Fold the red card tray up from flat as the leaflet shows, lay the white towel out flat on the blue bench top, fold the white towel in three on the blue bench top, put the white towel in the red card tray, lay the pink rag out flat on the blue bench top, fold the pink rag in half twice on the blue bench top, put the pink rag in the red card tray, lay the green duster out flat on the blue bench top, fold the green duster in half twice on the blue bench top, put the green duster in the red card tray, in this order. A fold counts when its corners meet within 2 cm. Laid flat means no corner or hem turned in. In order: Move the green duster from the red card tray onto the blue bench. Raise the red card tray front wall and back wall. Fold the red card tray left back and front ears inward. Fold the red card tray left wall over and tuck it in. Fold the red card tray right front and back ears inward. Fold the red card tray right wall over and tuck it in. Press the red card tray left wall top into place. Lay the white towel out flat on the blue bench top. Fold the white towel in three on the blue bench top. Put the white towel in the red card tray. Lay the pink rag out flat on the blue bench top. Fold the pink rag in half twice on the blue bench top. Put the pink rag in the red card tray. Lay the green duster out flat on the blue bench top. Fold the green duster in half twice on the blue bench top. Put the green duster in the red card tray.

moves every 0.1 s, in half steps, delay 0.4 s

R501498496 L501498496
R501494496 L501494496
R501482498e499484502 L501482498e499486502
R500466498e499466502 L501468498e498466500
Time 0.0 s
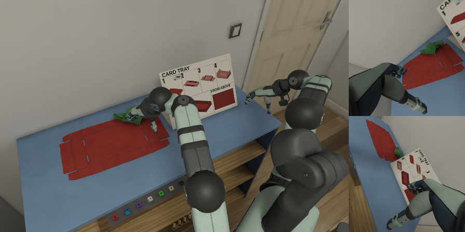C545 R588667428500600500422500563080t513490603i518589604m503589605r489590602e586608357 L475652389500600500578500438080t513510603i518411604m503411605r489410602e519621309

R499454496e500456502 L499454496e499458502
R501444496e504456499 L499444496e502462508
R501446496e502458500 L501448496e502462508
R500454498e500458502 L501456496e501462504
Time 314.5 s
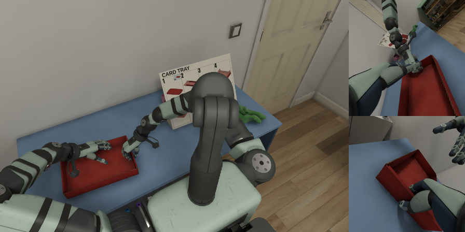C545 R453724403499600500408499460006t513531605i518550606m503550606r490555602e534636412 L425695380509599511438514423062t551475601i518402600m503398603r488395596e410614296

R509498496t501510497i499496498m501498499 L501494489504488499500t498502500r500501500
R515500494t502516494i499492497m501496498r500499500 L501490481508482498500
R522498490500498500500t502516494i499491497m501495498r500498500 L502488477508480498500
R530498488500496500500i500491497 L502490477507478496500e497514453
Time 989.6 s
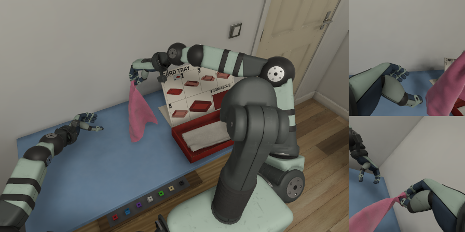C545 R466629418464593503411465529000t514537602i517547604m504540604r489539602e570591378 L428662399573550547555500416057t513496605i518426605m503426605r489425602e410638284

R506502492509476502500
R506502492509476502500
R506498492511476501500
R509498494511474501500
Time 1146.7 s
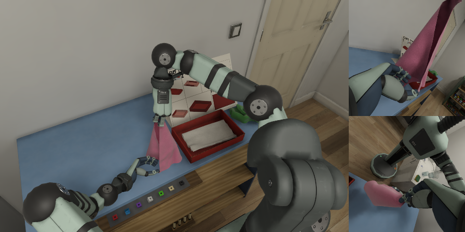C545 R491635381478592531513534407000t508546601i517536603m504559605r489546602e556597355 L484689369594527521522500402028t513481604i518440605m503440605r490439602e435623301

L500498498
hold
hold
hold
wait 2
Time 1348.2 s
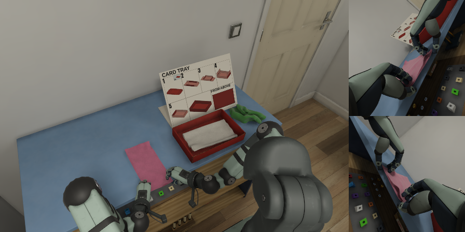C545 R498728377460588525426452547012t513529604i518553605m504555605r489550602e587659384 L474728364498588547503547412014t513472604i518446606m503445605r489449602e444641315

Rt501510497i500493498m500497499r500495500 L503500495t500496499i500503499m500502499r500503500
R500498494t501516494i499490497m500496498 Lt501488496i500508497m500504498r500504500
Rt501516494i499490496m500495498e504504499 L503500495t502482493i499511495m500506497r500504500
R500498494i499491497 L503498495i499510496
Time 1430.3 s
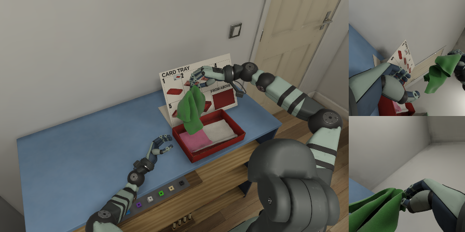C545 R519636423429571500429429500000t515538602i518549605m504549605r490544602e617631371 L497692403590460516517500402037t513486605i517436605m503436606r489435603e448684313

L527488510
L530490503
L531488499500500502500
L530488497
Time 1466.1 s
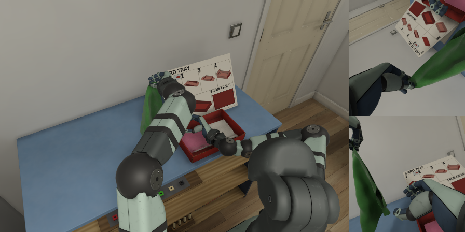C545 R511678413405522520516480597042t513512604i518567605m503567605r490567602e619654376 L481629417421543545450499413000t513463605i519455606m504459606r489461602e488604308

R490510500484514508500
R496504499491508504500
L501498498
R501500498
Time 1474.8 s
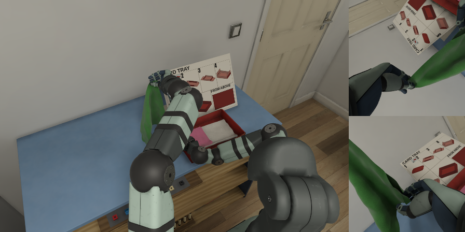C545 R490685416404504528528500596026t513520604i518559605m503561605r490559602e591662384 L481629418419543541454499411000t513463605i519455606m504459606r489461602e491605310

Rt500502500i500497500m500496500
Rm500496501
Rt500503500i500498500m500499500r500496500
Rt500499500i500500501r499500500
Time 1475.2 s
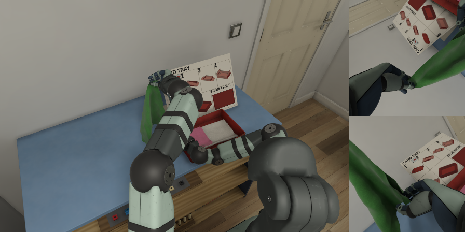C545 R490685416404504528528500596019t513525603i518555605m503558605r490557602e591662384 L481629418419543541454499411000t513463605i519455606m504459606r489461602e491605310

Rt500501500i500499500m500499500r500499500
Rt500508498i500495499m500496499r500496500
Rt501515495i500491496m500494498
Rt502517494i499491497m500494498r500496500
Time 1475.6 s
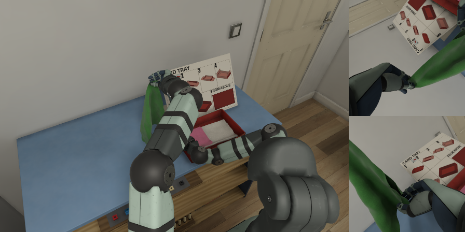C545 R490685416404504528528500596016t513526604i518554605m504555605r489553602e591662384 L481629418419543541454499411000t513463605i519455606m504459606r489461602e491605310

Ri499493498m500495499r500497500
Rt501508497
Rt501508497i500493498m500498500r500498500
Rt502509497m500498500r500498500
Ri500492498m500498500r500498500
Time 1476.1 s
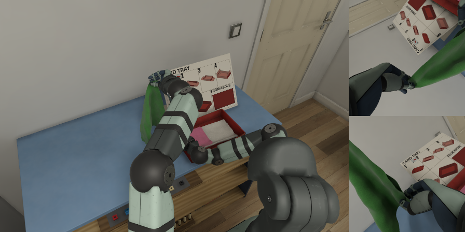C545 R490685416404504528528500596000t513536601i517547603m504549603r489549602e591662384 L481629418419543541454499411000t513463605i519455606m504459606r489461602e491605310

Rt502509496i500491497m500498499r500498500
Rt502510496m500497499r500498500
Rr500498500
hold
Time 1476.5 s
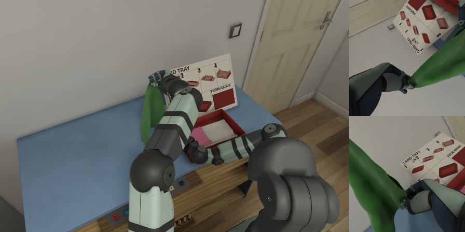C545 R490685416404504528528500596000t513537601i517548604m504546603r489546602e591662384 L481629418419543541454499411000t513463605i519455606m504459606r489461602e491605310

Ri499490497
Rt502510496m500498500r500499500
hold
Rt502511496i498490496r500499500
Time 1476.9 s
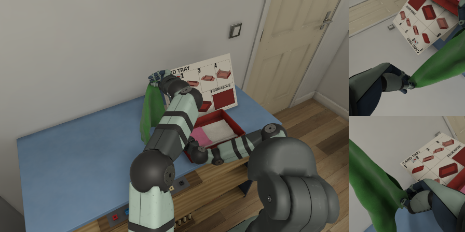C545 R490685416404504528528500596000t513538601i518547605m503545603r489544602e591662384 L481629418419543541454499411000t513463605i519455606m504459606r489461602e491605310

Rt502512495i498489495m500497499r500498500
hold
hold
hold
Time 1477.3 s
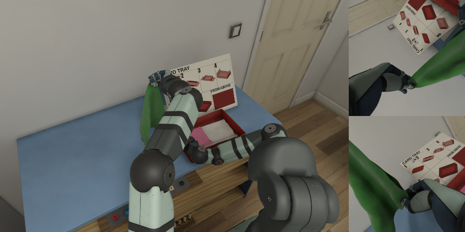C545 R490685416404504528528500596000t513538602i518547605m503544603r489543602e591662384 L481629418419543541454499411000t513463605i519455606m504459606r489461602e491605310

hold
hold
hold
hold
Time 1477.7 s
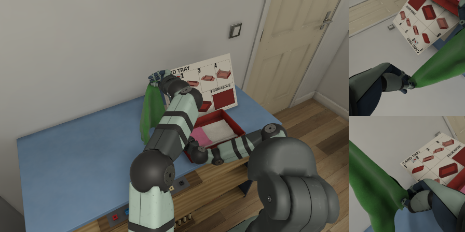C545 R490685416404504528528500596000t512539602i517547605m503544604r489541602e591662384 L481629418419543541454499411000t513463605i519455606m504459606r489461602e491605310

R501496496500496490500 L485500498500494494500
R502492493499490482500 L473502499499490486500
R506492492500488477500 L469506500498488482500
R506492490500488475500 L469508500498486484500
R506492490499488478500 L471508499498488484500
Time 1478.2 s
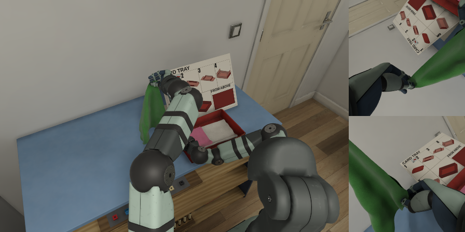C545 R490685416404505528528500596000t512539602i517547605m503544604r489541602e592661384 L481629418419543541455499411000t513463605i519455606m504459606r489461602e491606311

R506492492500488477500 L471506499499488482500
R503490495502488475500 L468506496499488482500
R502488500502488475500 L467508494500488484500
R502488501502488477500 L467508492500488484500
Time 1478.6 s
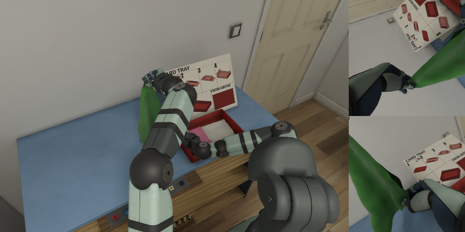C545 R491684415404521520519496598000t512539602i517547605m503544604r489541602e600656383 L475632419422553532464503407000t513463605i519455606m504459606r489461602e490609314

R504488499502490477500 L467508490502488483500
R504488499502490477500 L468510489502488483500e487520514
R504488499504488476500 L468512489500488484500
R502486501505490478500 L468512487500488484500
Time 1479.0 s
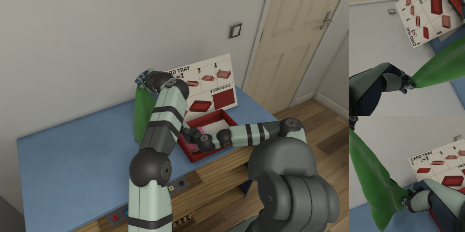C545 R492683414408537511509492599000t512539601i517547605m503544604r489541602e603650382 L468634419427564525473507404000t513463605i519455606m504459606r489461602e488612316

R500482502505490478500 L470512487502490485500
R498482500507490478500 L469514485504490484500
R497484503507490478500 L469516483504488483500
R499486502507490478500 L469516485504488483500
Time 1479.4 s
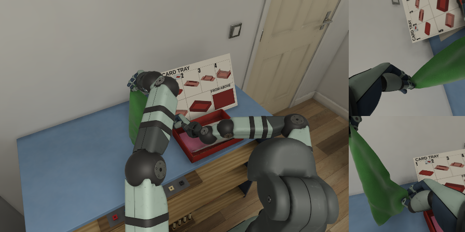C545 R493681415415552505499489599000t512540601i517547605m503544604r489541602e603644381 L462636417434573519483510402000t513463605i519455606m504459606r489461602e485614318

R501486504507492478500 L472516488502490483500
R499486504507492478500 L476514485504490484500
R497484505509492479500 L477514483506490484500
R495482503509492479500 L475514482506490484500
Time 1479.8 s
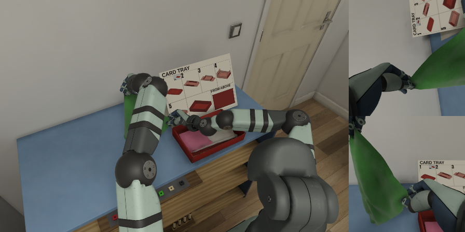C545 R493678416424565502490486598000t512540601i517547605m503544604r489541602e600638380 L455640415442580515493514401000t513463605i519455606m504459606r489461602e479614316

R493482504509492479500 L473516482504490484500
R493484506509490479500 L475518482504490484500
R493484506509490479500e473486499 L477518483506490482500
R491482506512492481500 L477518483506490484500
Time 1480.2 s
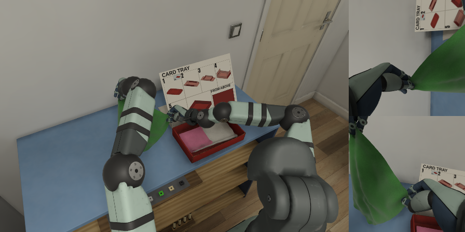C545 R494676418436577502481482597000t512540601i517548605m503544604r489541602e596633379 L450644413451586514502517402000t513463605i519455606m504459606r489461602e471614314

R487480505512494483500 L479518483507492486500
R487480505512494481500 L481518480509492485500
R491480506512492481500 L483518482508490483500
R491480506514492482500 L483520482506490484500
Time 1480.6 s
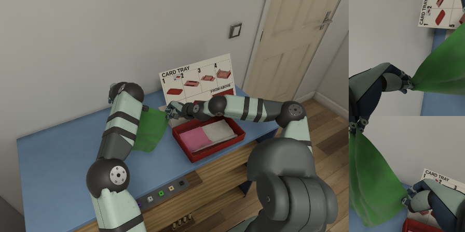C545 R492673420448586503471479594000t512541601i517548605m503544604r489541602e590628378 L445648410461591514512520403000t512463605i519455606m504459606r489461602e463614311

R491480506514492482500 L483522484507492486500
R487482507514494482500 L486520485509492485500
R483480506514494482500 L488520484511490485500
R484480504515494484500 L487520483511492487500
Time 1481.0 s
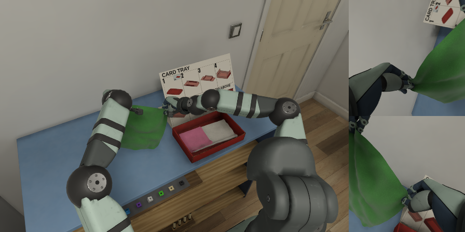C545 R490669422461592509463476590000t512541601i517548605m503544604r489541602e584623376 L441652407471594517521524405000t512463605i519455606m504459606r489461602e455616307

R487480505515494484500 L489518482509492487500e467524485
R484482504515494484500 L489518482509492487500
R484484504513494484500 L490518484509492487500
R492490502508496492500 L495510489
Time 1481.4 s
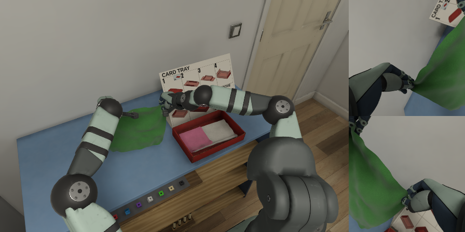C545 R488665424473595517455472585000t512541601i517548605m503544604r489541602e576619373 L438657404480595522530528409000t512463605i519455606m504459606r489461602e447618302

hold
R504498499
L506498499500500500500
hold
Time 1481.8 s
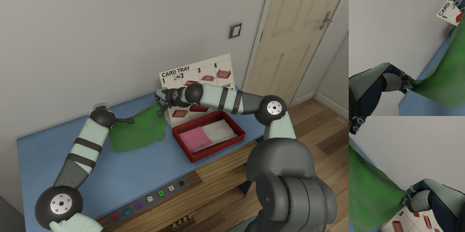C545 R484662426483595525448470580000t512541601i517548605m503544604r489541602e570617370 L436661401487595527538530413000t512463605i519455606m504459606r489461602e441622298

hold
hold
hold
hold
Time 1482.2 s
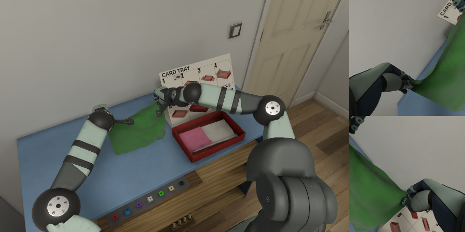C545 R485662426483595526448469579000t512541601i517548605m503544604r489541602e570617370 L436661401487595528538530413000t512463605i519455606m504459606r489461602e441622298

hold
hold
hold
hold
